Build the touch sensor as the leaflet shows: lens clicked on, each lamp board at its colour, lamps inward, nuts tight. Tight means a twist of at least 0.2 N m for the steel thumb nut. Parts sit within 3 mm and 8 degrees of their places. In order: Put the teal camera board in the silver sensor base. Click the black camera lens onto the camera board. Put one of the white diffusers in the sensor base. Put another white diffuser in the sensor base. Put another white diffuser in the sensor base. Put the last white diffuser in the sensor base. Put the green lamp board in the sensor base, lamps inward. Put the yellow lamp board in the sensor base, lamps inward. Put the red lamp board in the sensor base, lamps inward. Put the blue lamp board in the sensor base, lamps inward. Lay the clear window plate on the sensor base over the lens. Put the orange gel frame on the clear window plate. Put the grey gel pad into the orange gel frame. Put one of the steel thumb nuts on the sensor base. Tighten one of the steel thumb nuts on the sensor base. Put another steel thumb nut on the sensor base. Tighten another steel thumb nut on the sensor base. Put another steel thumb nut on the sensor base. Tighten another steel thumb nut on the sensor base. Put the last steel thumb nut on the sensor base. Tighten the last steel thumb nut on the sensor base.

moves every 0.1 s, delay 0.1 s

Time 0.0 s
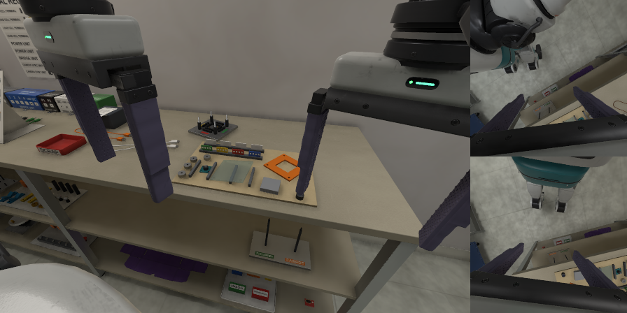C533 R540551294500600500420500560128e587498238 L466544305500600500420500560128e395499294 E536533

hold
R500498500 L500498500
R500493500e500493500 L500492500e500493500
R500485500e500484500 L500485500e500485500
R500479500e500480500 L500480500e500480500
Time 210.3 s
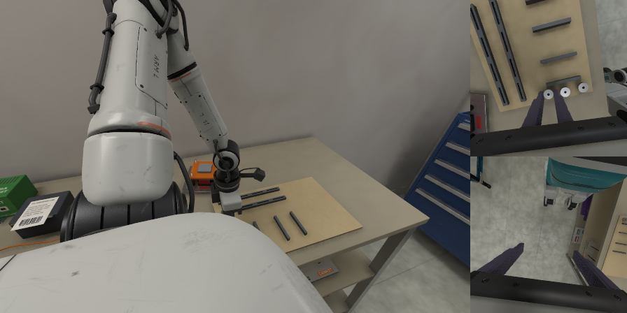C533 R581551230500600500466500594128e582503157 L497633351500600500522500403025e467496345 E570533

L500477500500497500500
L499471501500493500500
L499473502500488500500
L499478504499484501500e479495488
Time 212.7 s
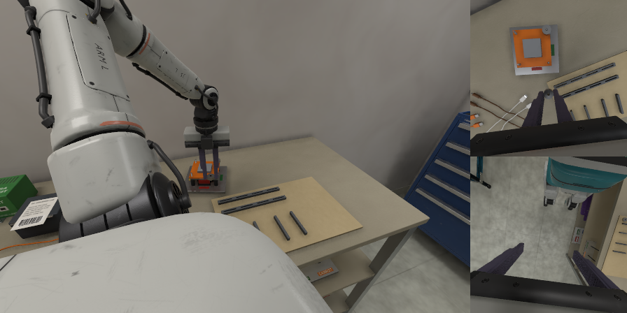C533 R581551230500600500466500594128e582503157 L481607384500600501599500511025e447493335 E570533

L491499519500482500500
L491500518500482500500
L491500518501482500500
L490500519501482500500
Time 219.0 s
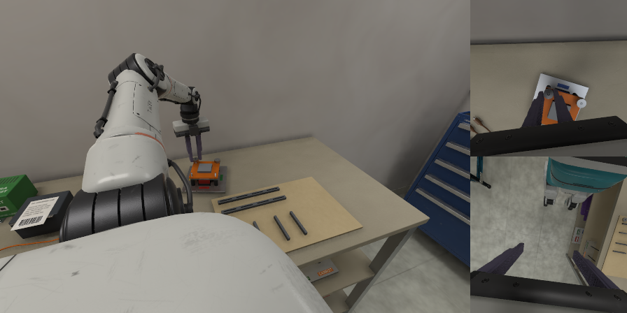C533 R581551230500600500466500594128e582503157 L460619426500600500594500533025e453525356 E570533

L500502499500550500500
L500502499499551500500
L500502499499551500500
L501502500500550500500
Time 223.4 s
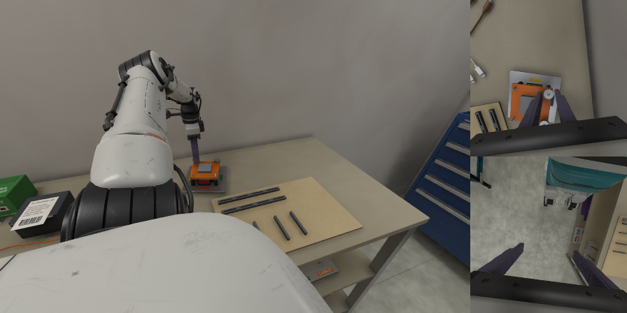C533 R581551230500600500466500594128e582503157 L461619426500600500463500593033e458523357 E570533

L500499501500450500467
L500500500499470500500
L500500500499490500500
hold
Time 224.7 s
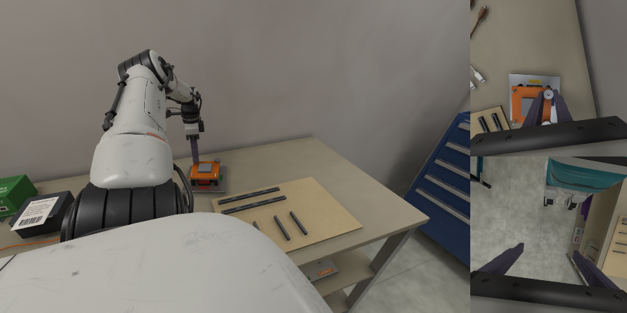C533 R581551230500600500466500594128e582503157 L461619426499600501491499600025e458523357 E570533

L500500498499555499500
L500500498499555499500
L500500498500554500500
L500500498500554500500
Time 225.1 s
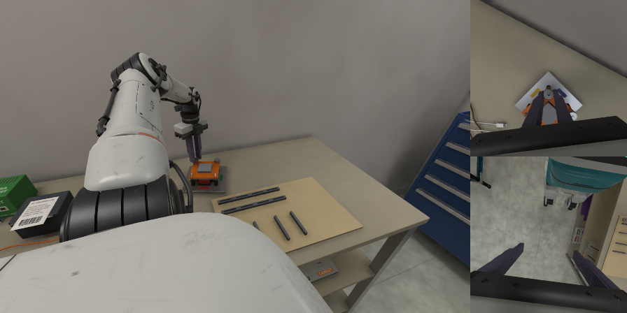C533 R581551230500600500466500594128e582503157 L460619426500600500568500573025e454524356 E570533

L500500499499554500500
L500500499499554500500
L499500500500555499500
L500500500500555499500
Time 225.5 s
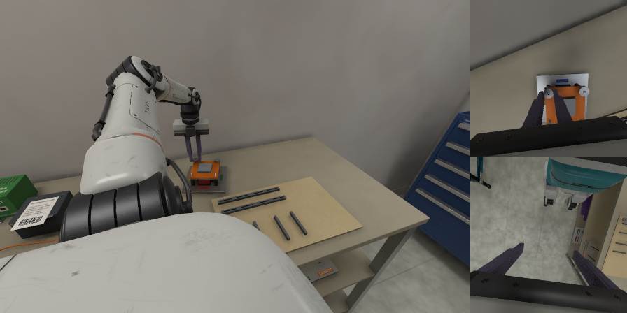C533 R581551230500600500466500594128e582503157 L460619425499600500600501498024e452526356 E570533

L500500501500554499500
L501500501500554499500
L501500501500554499500
L501500501500554499500
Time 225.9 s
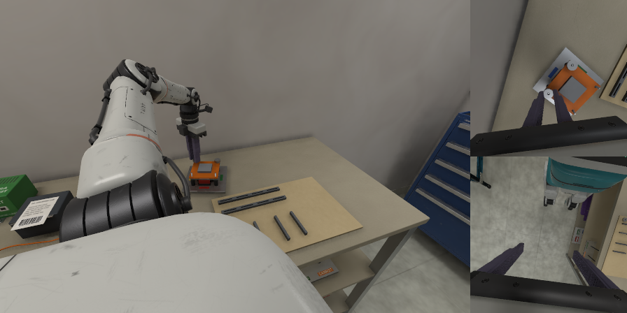C533 R581551230500600500466500594128e582503157 L459619426499600500566500425023e450527355 E570533

L501500501500555499500
L502500501500555499500
L502500501500554499500
L502500500499554500500
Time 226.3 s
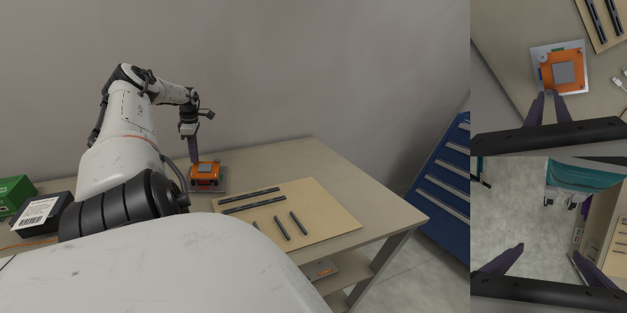C533 R581551230500600500466500594128e582503157 L459619427500600500488500401023e449529355 E570533

L502500500499554500500
L503500499499555499500
L503500499499555499500
L503500498499550500514
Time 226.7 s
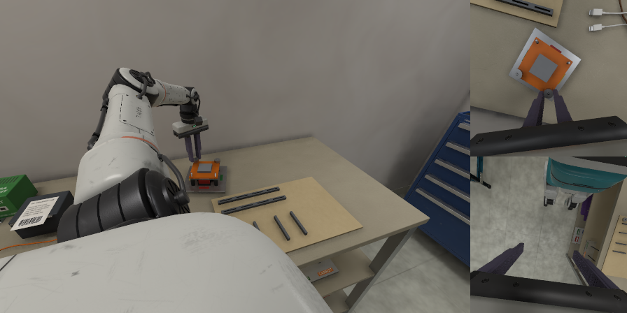C533 R581551230500600500466500594128e582503157 L460619427500600500418500443023e448531355 E570533

L502500497500531500510
L502500497499511499500
hold
L499501500500496500500
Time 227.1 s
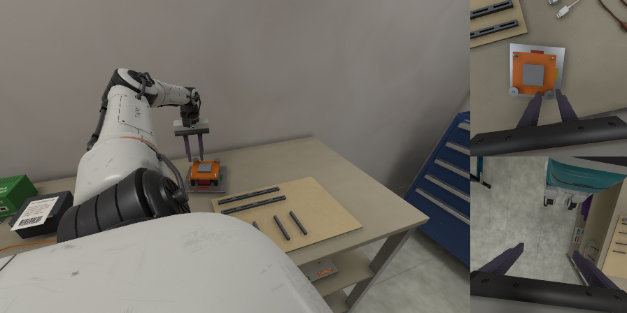C533 R581551230500600500466500594128e582503157 L460619427500600500402500478037e447531355 E570533

L499502500500476500500
L499500499500455500500
L499500500500447500500
L499500501500446500500
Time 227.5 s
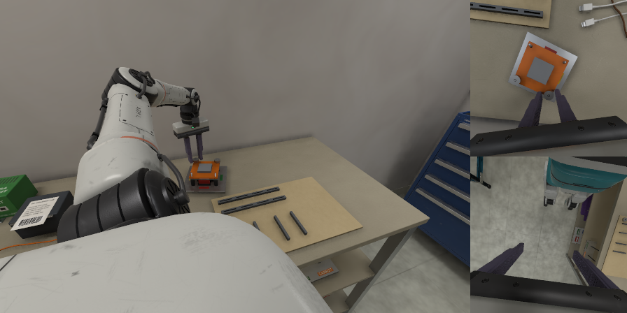C533 R581551230500600500466500594128e582503157 L460620426500600500422500437033e448531355 E570533

L499501500500446500500
L499500500500446500500
L500499499500445500500
L500499499500445500500
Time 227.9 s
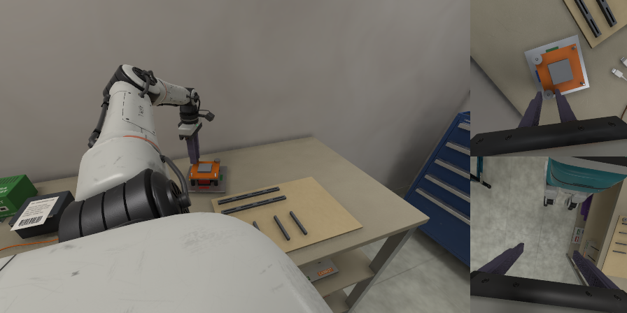C533 R581551230500600500466500594128e582503157 L459620426500600500495500400033e449530356 E570533

L501500499500446500500
L501500500500446500500
L501500500500446500500
L500500500500446500500
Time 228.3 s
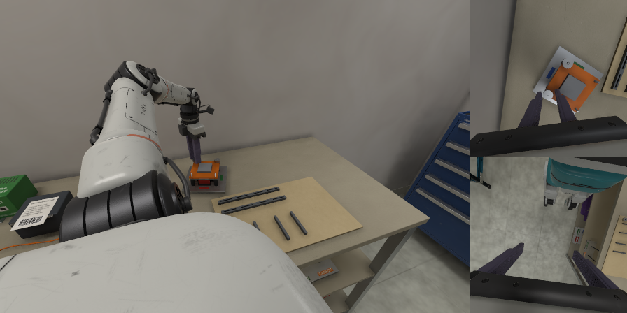C533 R581551230500600500466500594128e582503157 L460620426500600500571500429033e450528356 E570533

L501500499500446500500
L501499499500446500500
L500499500501446500500
L500500501501445500500e502497501
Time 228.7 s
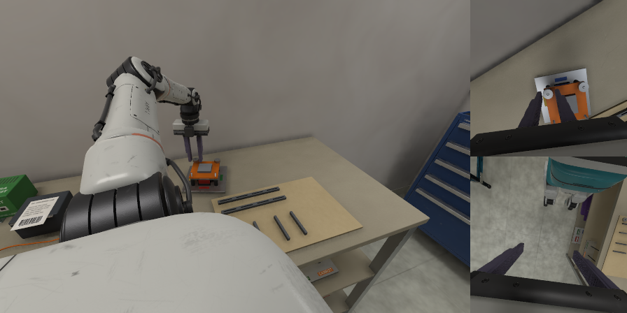C533 R581551230500600500466500594128e582503157 L460619426500600500600500505033e452526356 E570533

L500500500500445500500
L501500500499446500500
L501500500500446500500
L501501500500446500500
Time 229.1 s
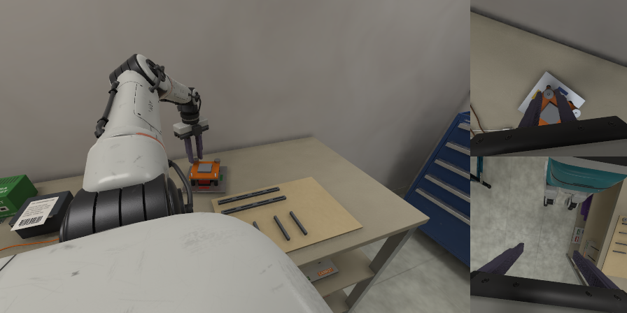C533 R581551230500600500466500594128e582503157 L460620426500600500563500578033e453525356 E570533

L500500501500446500500
L500500501500446500500
L500500501500446500500
L500500501500446500500
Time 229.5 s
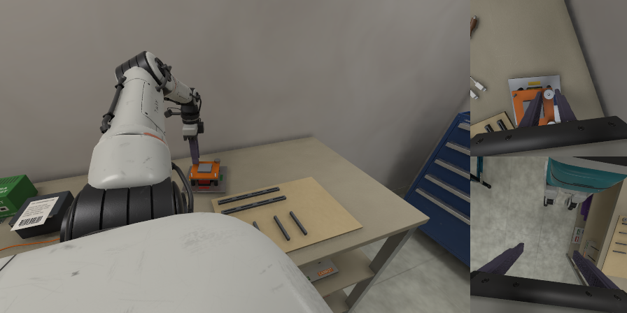C533 R581551230500600500466500594128e582503157 L461620426500600500485500599033e456524357 E570533

L500500501500445500500
L500500501500449500467
L500500501500470500500
L501500500500491500500
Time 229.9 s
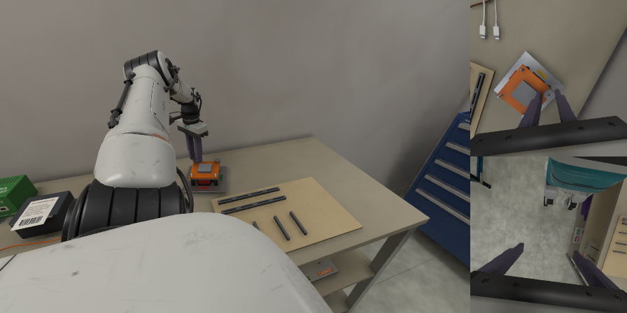C533 R581551230500600500466500594128e582503157 L460620427499600500420499560030e460523357 E570533

hold
hold
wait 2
L501500498499523500500
L501501498499547500500
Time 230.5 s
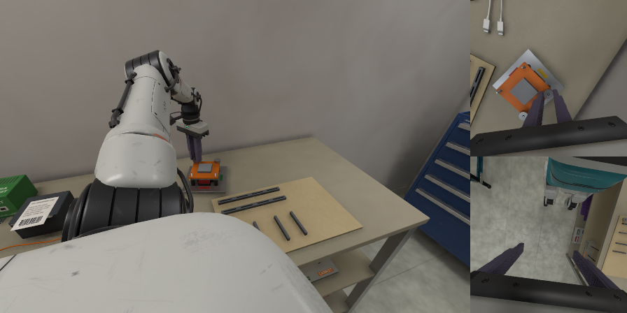C533 R581551230500600500466500594128e582503157 L461620427499600501418499558023e461523357 E570533

L501500498499555499500
L501500498499555499500
L500500498500554500500
L500500498500554500500
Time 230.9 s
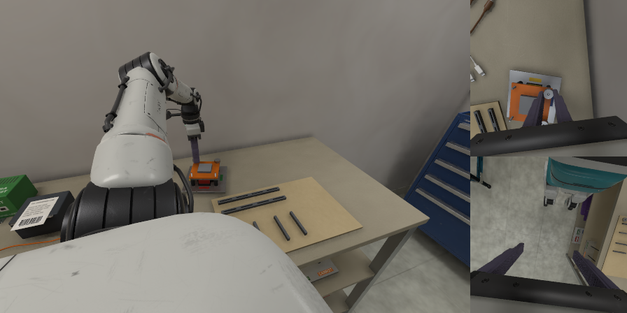C533 R581551230500600500466500594128e582503157 L461620426500600500482500598023e457524357 E570533

L500500499500554500500
L499500499500555500500
L499500499500555500500
L499500499500554500500
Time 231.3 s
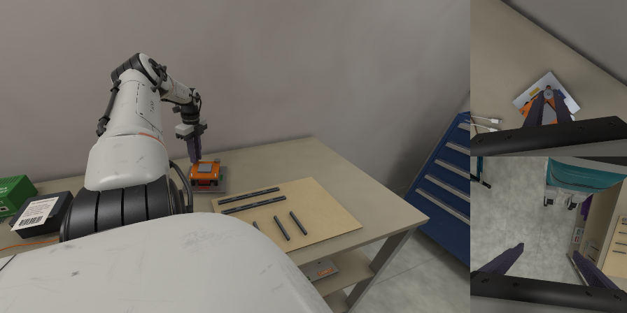C533 R581551230500600500466500594128e582503157 L461620426500600501561500579023e454525356 E570533

L500499499500554500500
L500499500500554500500
L500499500500554500500
L500500500500555500500
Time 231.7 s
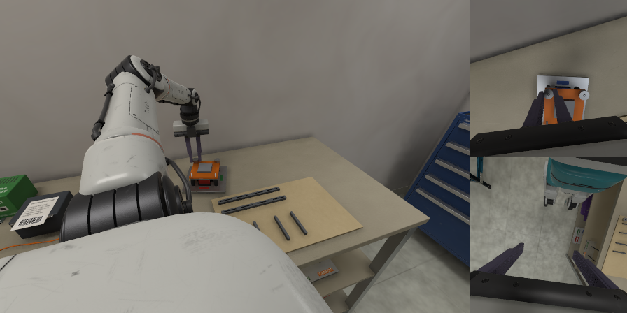C533 R581551230500600500466500594128e582503157 L460620426500600500600500508023e451526356 E570533

L501499500500555500500
L501499500500554500500
L501500500500554500500
L502500500500554500500
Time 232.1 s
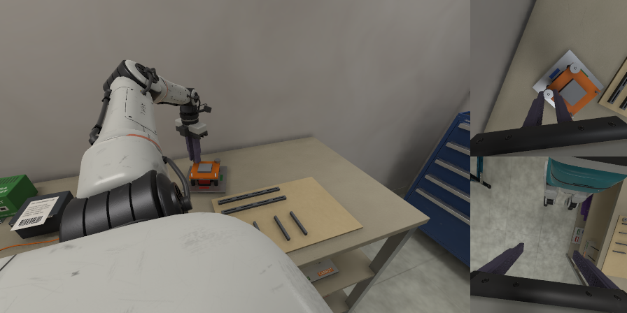C533 R581551230500600500466500594128e582503157 L460620426500600500573500431023e450528355 E570533

L502500500500554500500
L502500500500555499500
L503500500499555499500
L503500500499554499500
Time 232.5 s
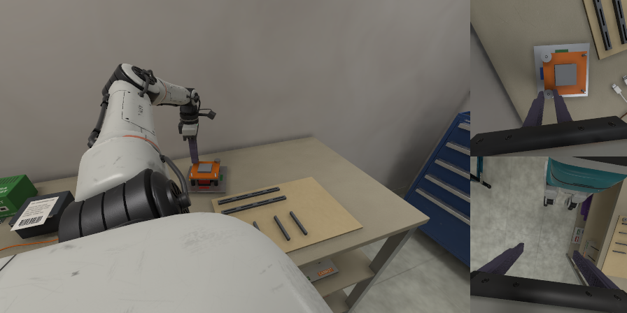C533 R581551230500600500466500594128e582503157 L459620426499600500498500400023e449529355 E570533

L503500500499554499500
L503500499500555500500
L503500499500555500500
L503499499499550500515
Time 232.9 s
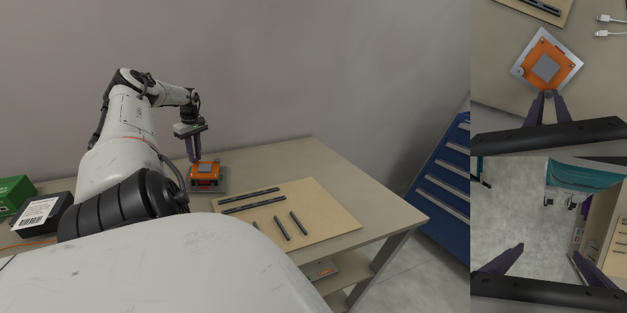C533 R581551230500600500466500594128e582503157 L460620427499600501424500435023e448531355 E570533

L502499498499531500510
L502499498499511499500
hold
L501498498500496500500
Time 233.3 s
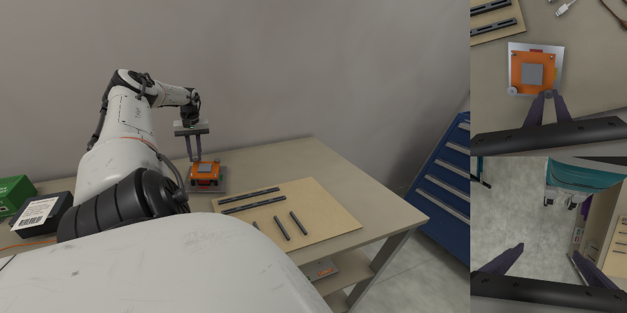C533 R581551230500600500466500594128e582503157 L460620427500600500402500479026e448532355 E570533

L499499499500476500500
L498500500500455500500
L499500500500447500500
L500500500500446500500
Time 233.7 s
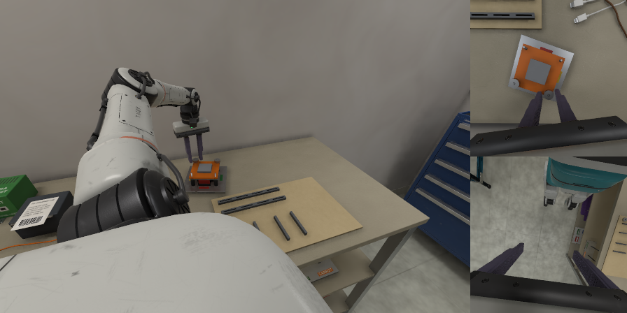C533 R581551230500600500466500594128e582503157 L460620426500600500416500446033e448531355 E570533

L500500500500446500500
L500500500500445499500
L500500500500445500500
L500500500500446500500
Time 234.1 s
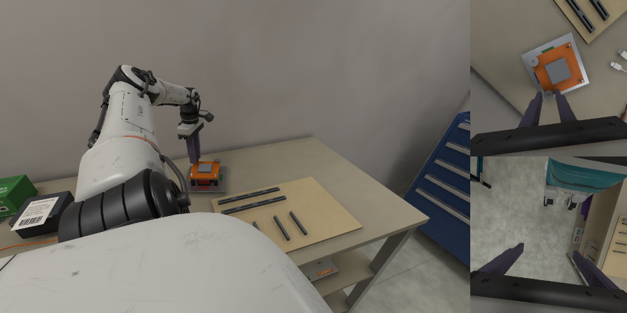C533 R581551230500600500466500594128e582503157 L460620426500600500484500401033e449529355 E570533

L500499499500446500500
L500499499500446500500
L500500500500446500500
L500501500500446500500
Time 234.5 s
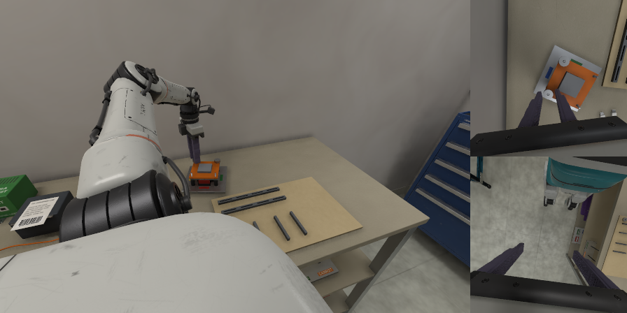C533 R581551230500600500466500594128e582503157 L460619426500600500562500422033e450528356 E570533

L501500500500446500500
L501500499500446500500
L500500499500445500500
L500500500500445500500e502498500
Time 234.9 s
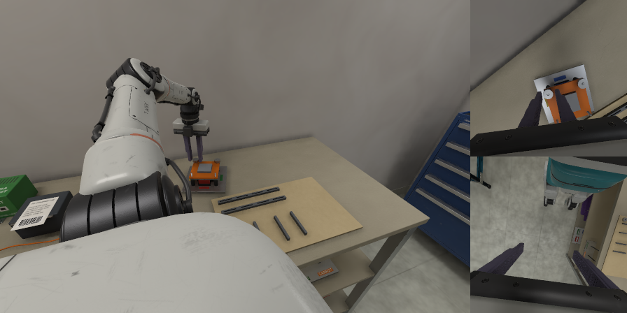C533 R581551230500600500466500594128e582503157 L460620426500600500600500494033e452526356 E570533

L501500501500446500500
L501500501500446500500
L501500501500446501500
L501500500500446501500
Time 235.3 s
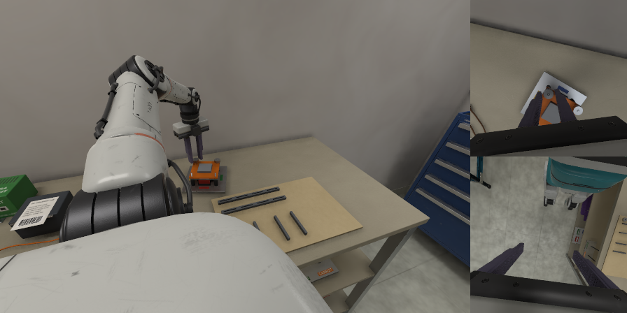C533 R581551230500600500466500594128e582503157 L460619426501600500571500570033e453525356 E570533

L501500501500446500500
L500500501500446500500
L500500501500445500500
L500500500500445500500
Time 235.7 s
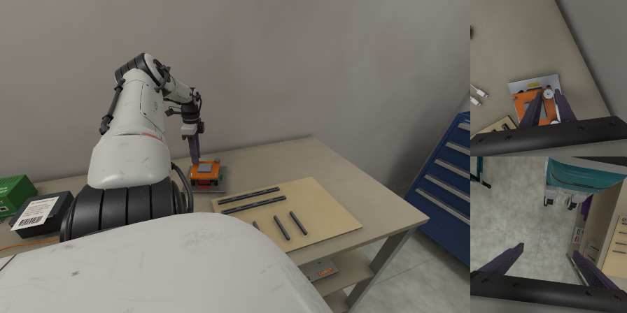C533 R581551230500600500466500594128e582503157 L461620426500600500496500600033e456524357 E570533

L499500500500446500500
L499500500500450500467
L500500501500469500500
hold
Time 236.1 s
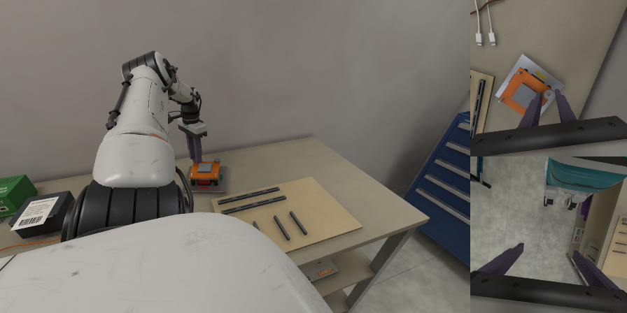C533 R581551230500600500466500594128e582503157 L460620427500600500424500565033e459523357 E570533

hold
hold
hold
hold
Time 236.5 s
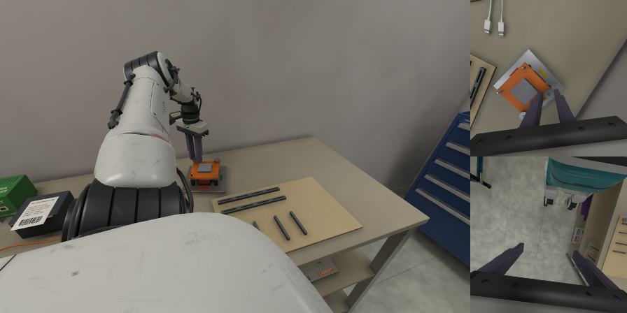C533 R581551230500600500466500594128e582503157 L460620427499600500419500558024e460523357 E570533

hold
hold
hold
L501500499
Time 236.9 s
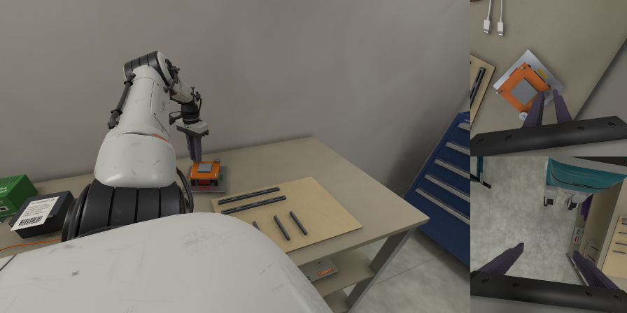C533 R581551230500600500466500594128e582503157 L460620427500600500419500558024e460523357 E570533

hold
hold
L501500499500523500500
L502500498500547500500
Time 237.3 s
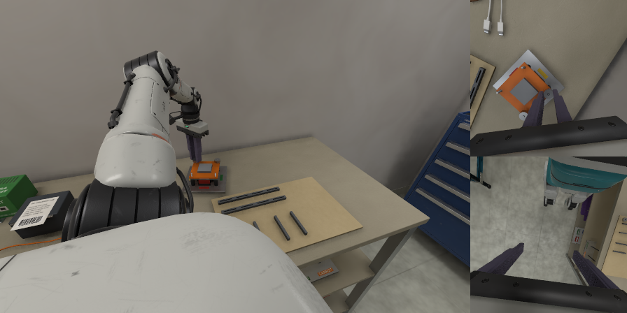C533 R581551230500600500466500594128e582503157 L460620427499600500422499562024e460523357 E570533

L502500498500554500500
L501500498499554500500
L501500498499555499500
L501500498499555499500
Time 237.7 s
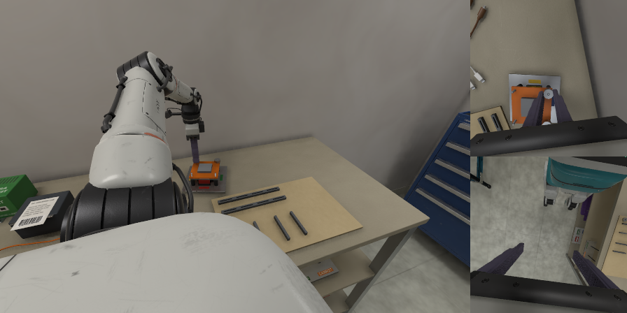C533 R581551230500600500466500594128e582503157 L461620426499600500492500600023e457524357 E570533

L501500498500555500500
L500499499500555500500
L500499499500554500500
L500500499500554499500
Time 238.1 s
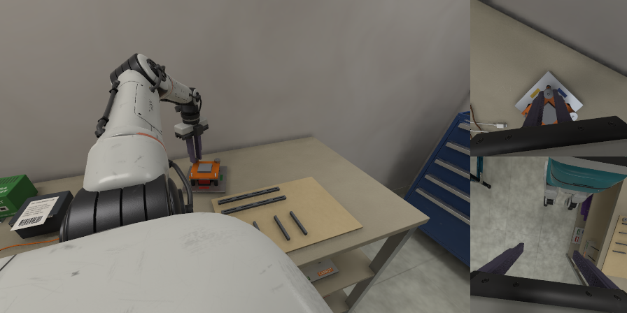C533 R581551230500600500466500594128e582503157 L460620426500600500569500572023e454525356 E570533

L500500499500555500500
L501499500500555500500
L501499500499554500500
L501499500500554499500
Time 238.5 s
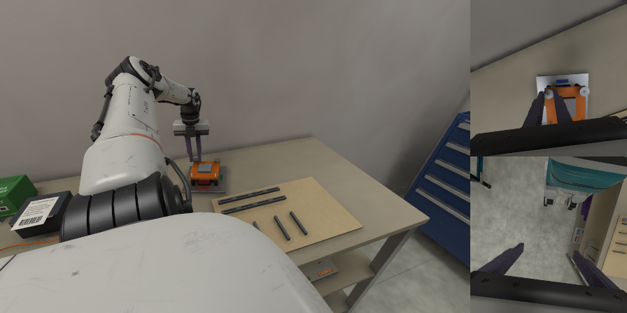C533 R581551230500600500466500594128e582503157 L460620426499600500600501497023e451526356 E570533

L501499501500554499500
L501499501500554499500
L501499501500555499500
L501500501500555499500
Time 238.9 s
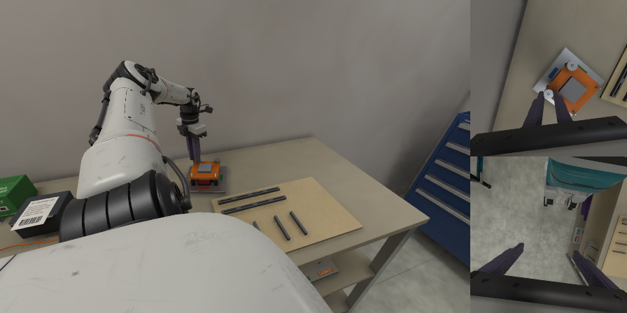C533 R581551230500600500466500594128e582503157 L460620426500600500565500424023e450528355 E570533

L502499501500554499500
L502499501500554500500
L502499501499554500500
L502499500499554499500
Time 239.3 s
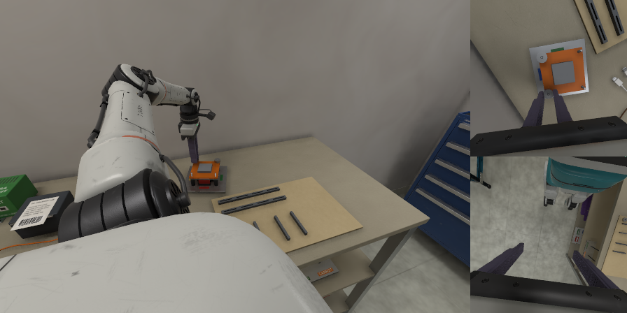C533 R581551230500600500466500594128e582503157 L459620426499600500487500401023e449529355 E570533

L503499500500554499500
L503499500500555499500
L503499500500555499500
L503499499500550500515
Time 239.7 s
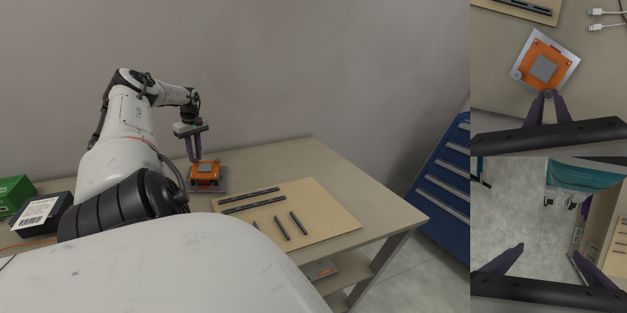C533 R581551230500600500466500594128e582503157 L460620427500600500417500444023e448531355 E570533

L503499499500531500510
L502499499499511499500
L500499499
L499500499500496500500
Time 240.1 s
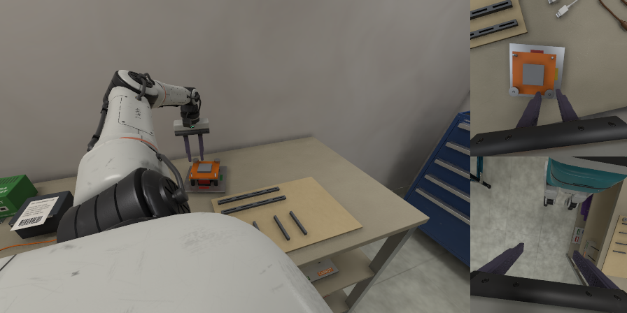C533 R581551230500600500466500594128e582503157 L460619427500600500402500479038e448532356 E570533

L499500500500476500500
L499500500500455500500
L499500499500447500500
L499499500500446500500
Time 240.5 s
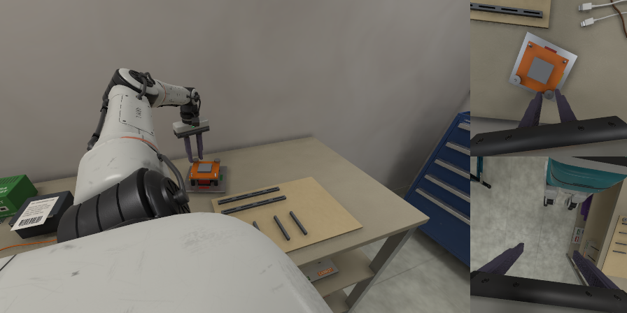C533 R581551230500600500466500594128e582503157 L460620427500600500422500438033e448531355 E570533

L500499500500446500500
L500500499500446500500
L500500499500446500500
L500500499500445500500
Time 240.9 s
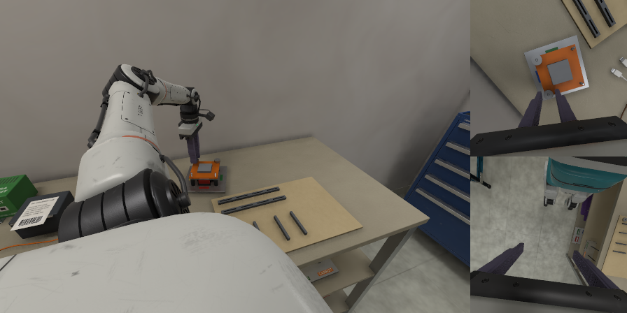C533 R581551230500600500466500594128e582503157 L460619426500600500493500400033e449529355 E570533

L500500499500445500500
L501500500500446500500
L501500500500446500500
L500500499500446500500
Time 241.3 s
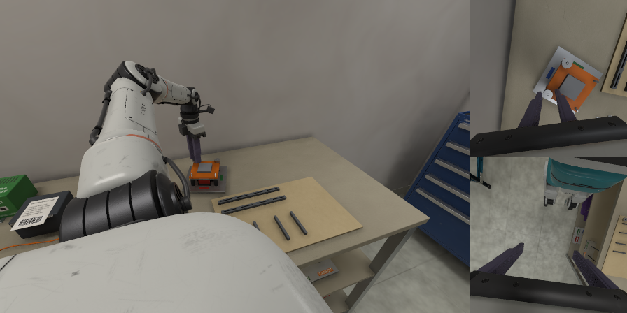C533 R581551230500600500466500594128e582503157 L460619426500600500570500429033e450528356 E570533

L500500500501446500500
L501500500501446500500
L501500500500446500500
L501500500500445500500e501500501
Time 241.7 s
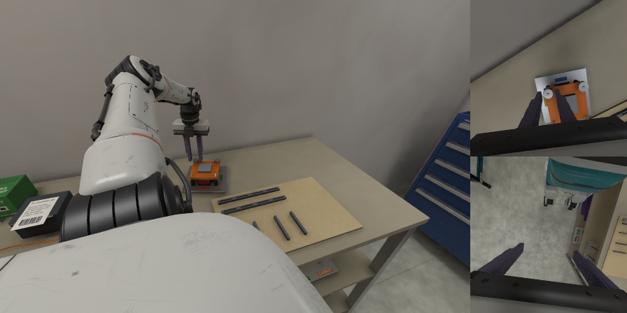C533 R581551230500600500466500594128e582503157 L460619426500600500600500504033e451526356 E570533

L501500500500445500500
L501500499500446500500
L500500500500446500500
L501500501500446500500
